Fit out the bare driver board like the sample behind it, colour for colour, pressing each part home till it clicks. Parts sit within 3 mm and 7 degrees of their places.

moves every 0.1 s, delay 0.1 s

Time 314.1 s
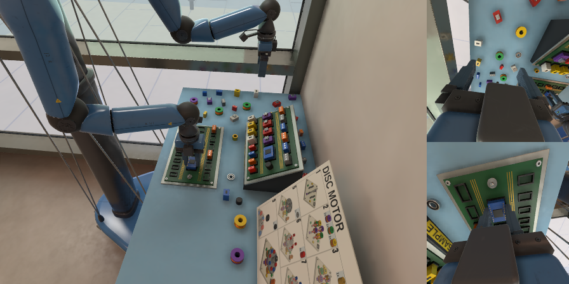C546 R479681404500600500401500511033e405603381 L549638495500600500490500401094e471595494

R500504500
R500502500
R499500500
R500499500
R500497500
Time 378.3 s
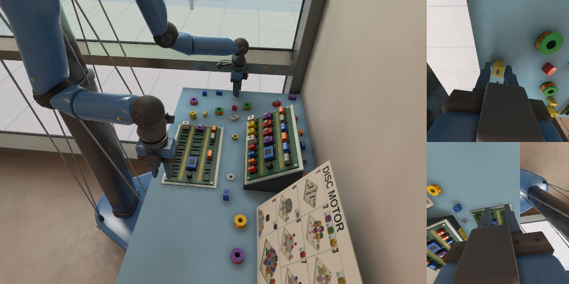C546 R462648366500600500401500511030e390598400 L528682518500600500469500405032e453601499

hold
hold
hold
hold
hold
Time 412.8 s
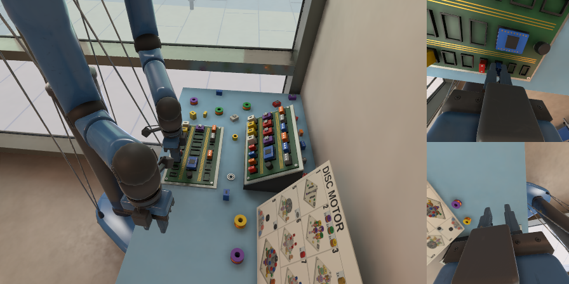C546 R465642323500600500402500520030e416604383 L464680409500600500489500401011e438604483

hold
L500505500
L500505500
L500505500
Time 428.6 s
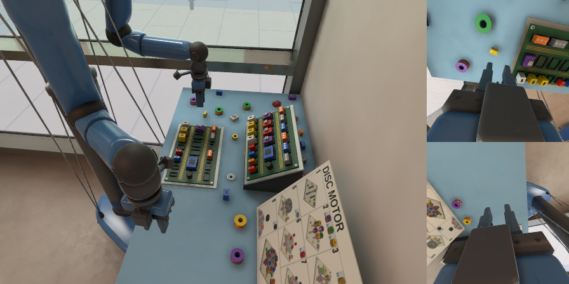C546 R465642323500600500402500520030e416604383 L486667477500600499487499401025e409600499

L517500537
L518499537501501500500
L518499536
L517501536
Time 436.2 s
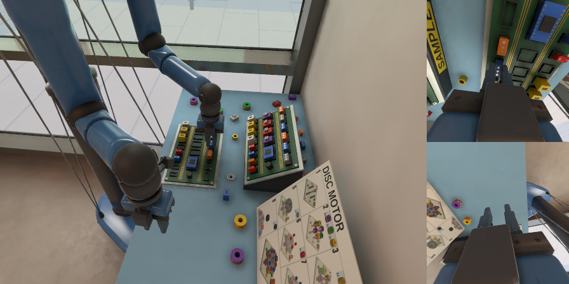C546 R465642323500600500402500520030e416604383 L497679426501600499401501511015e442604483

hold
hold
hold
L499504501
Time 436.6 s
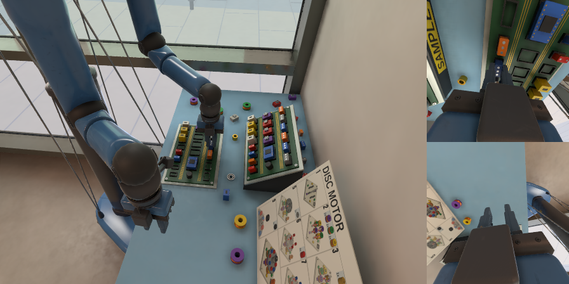C546 R465642323500600500402500520030e416604383 L497679426501600499401501511015e442604483

hold
L500505501
hold
L500505501
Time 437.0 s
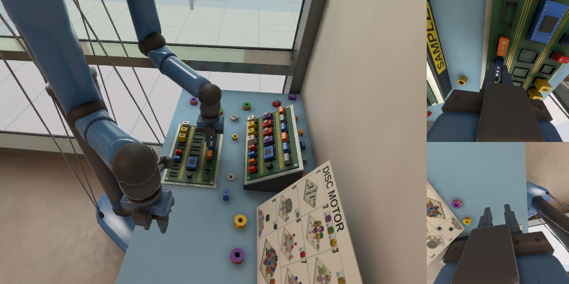C546 R465642323500600500402500520030e416604383 L497680426501600499401501511015e442604483

L500505501
L500505501
hold
L500505502
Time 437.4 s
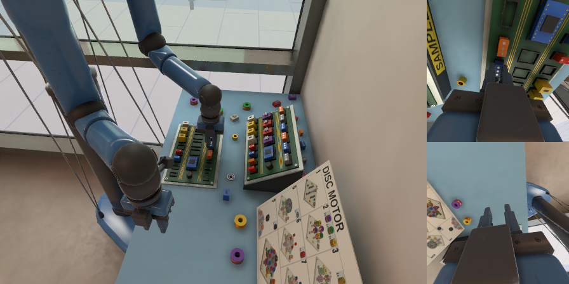C546 R465642323500600500402500520030e416604383 L497681426500600499401501511015e443604483

hold
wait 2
L499504502
L500503501
L500502501
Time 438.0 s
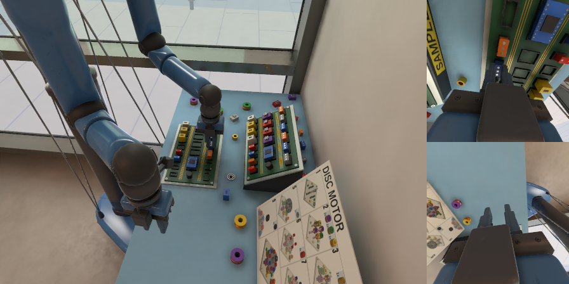C546 R465642323500600500402500520030e416604383 L497681426501600499401501511015e443604483

L500501501
L500499501
hold
L499498501
hold
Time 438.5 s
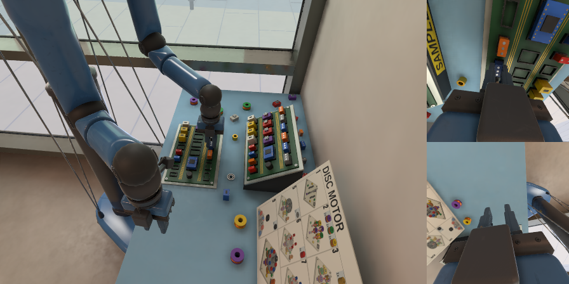C546 R465643323500600500402500520030e416604383 L497681426500600499401500511015e442604483

hold
L500498501500501500521
hold
hold
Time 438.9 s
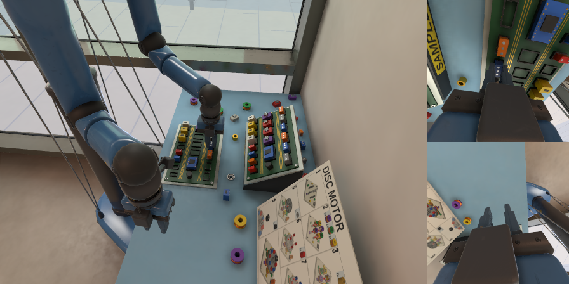C546 R465642323500600500402500520030e416604383 L497680426501600499401501512016e442604483

hold
hold
hold
hold
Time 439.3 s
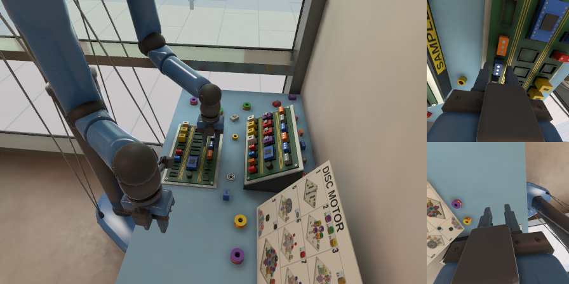C546 R465642323500600500402500520030e416604383 L496680427501600499401501512036e442604483

hold
L499495500
L499490500
L500485500
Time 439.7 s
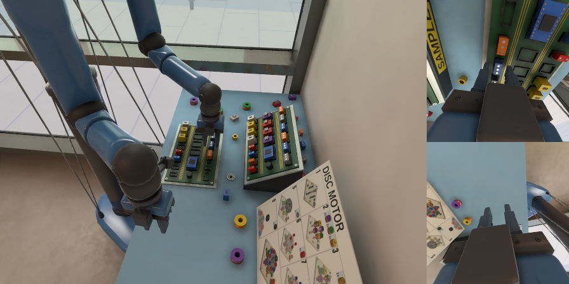C546 R465642323500600500402500520030e416604383 L496679427501600499401501512036e442604484

L501481500500499500500
L503478503500495501500
L505477506500490501500
L508481509500487500500
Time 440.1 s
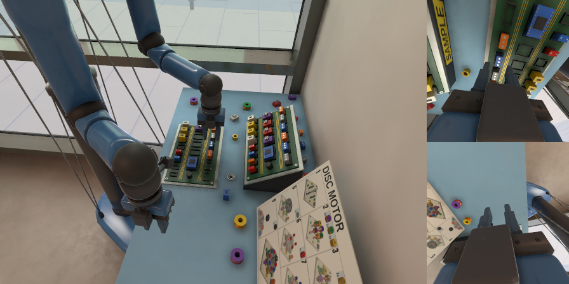C546 R465642323500600500402500520030e416604383 L497670427500600499400500507036e441604484

L509487511501485500500
L509491512501483500500
L509494512500483500500
L509496512500483500500
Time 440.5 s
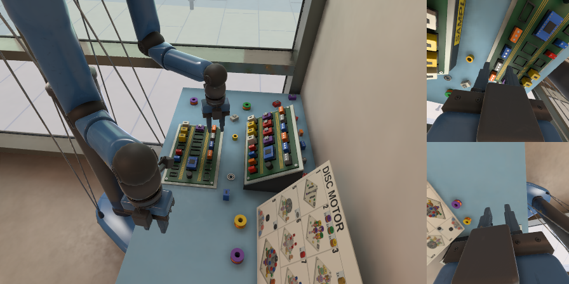C546 R465642323500600500402500520030e416604383 L501664432500600500402500483036e441604485

L509497512500483500500
L509498512500483500500
L509499511500484500500
L509499510500486500500
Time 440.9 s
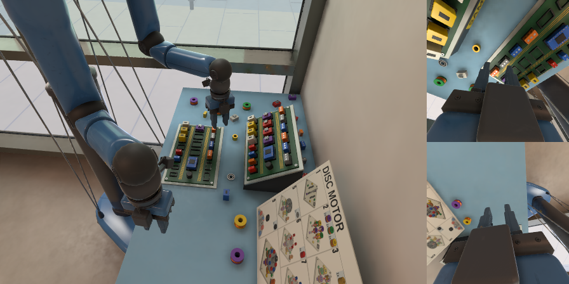C546 R465642323500600500402500520030e416604383 L505663438500600499409500458036e441604486

L509499510501487500500
L508499510501488500500
L508499510500490500500
L508500510500491500500
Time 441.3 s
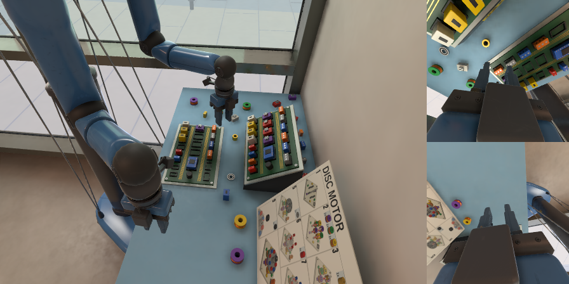C546 R465642323500600500402500520030e416604383 L509663442500600500419500441036e442604486

L508500510500492499500
L508499510500494499500
L508499509500495500500
L507499507
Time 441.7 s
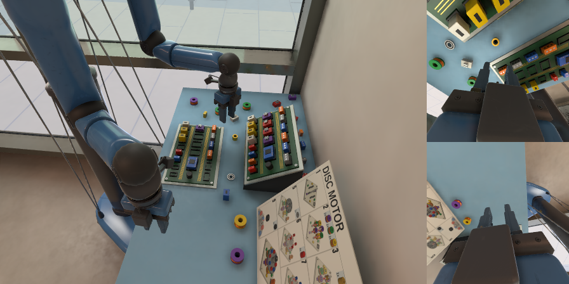C546 R465642323500600500402500520030e416604383 L512663446501600499426500433036e443604486

L505500506500499500500
hold
L500500501
hold
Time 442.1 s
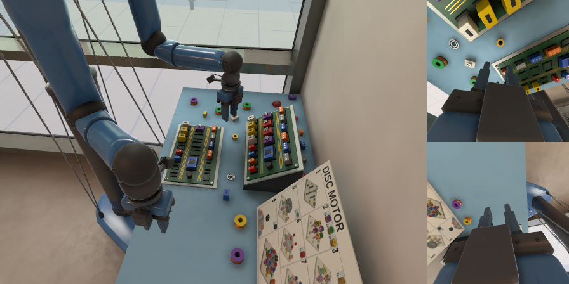C546 R465642323500600500402500520030e416604383 L514663448500600499427500431036e443604486

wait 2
L500500501500499500500 B500500498
L500500503 B500500497
L500499504500499500500 B500500495
L500499505 B499500494
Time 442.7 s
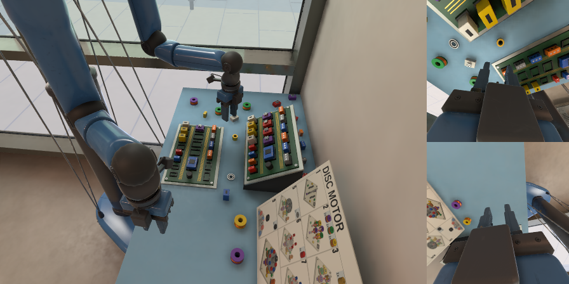C546 R464642323500600500402500520030e416604383 L514663448500600499428500431036e443604486

L500500506500498500500 B499500492
L500500507 B499500491
L500499507501498500500 B500500490
L500500509501497500500 B500500488
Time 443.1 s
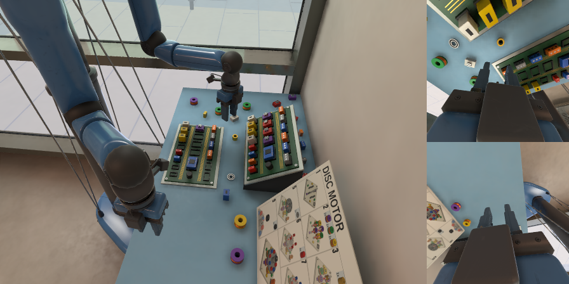C546 R461642322500600500403500522030e414604383 L514663449500600499427500431036e443604486

L500500510500497500500 B499500487
L500500511500497500500 B499500486
L499500512500497500500 B499500484
L500499513500497500500 B499500483
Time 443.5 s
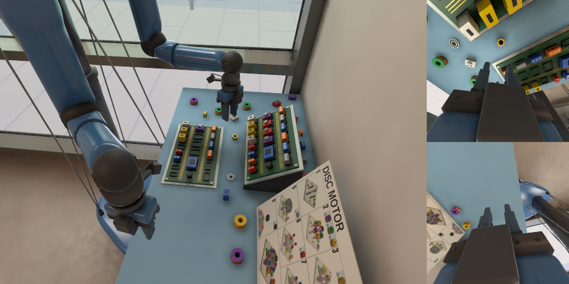C546 R456643320500600500404500526030e412604383 L514663449500600500428500431036e443604486

L500499513500497500500 B499500482
L500500514500496500500 B499500481
L500501515500496500500 B498500480
L500500515500496500500 B498500479
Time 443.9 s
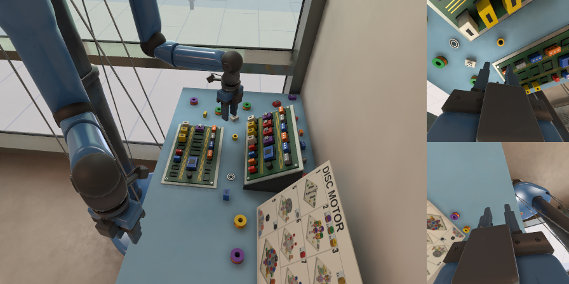C546 R449642317500600500405500532030e408604383 L514663448500600500428500431036e443604485

L500499516500496500500 B499500478
L500499517501496500500 B499500478
L500500517501495500500 B499500477
L500500517500495500500 B499500477
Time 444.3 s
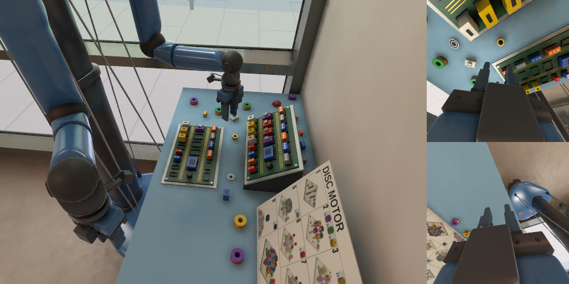C546 R440642315500600500407500538030e403604383 L514663449500600500427500431036e443604484

L500500517500495500500 B498500476
L500500518500495500500 B498500476
L499500518500495499500 B499500476
L500500518500496499500 B499500476
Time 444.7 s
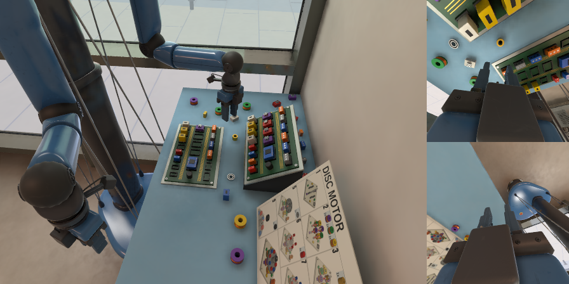C546 R430642313500600500410500544030e398604383 L514663448500600500428500431036e442604483

L501500518501496500500 B498500476
L500500518501495500500 B498500476
L499500518500495500500 B499500476
L500499517500495500500 B499500476
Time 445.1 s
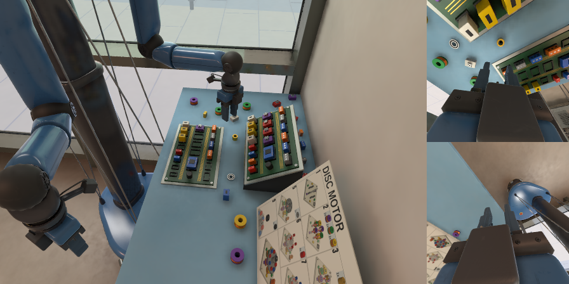C546 R420642311500600500414500551030e393604384 L514663448501600500427500431036e441604482

L500500517500495500500 B498500477
L500500517500496500500 B498500478
L500500517500496500500 B499500478
L500500516501496500500 B499500478
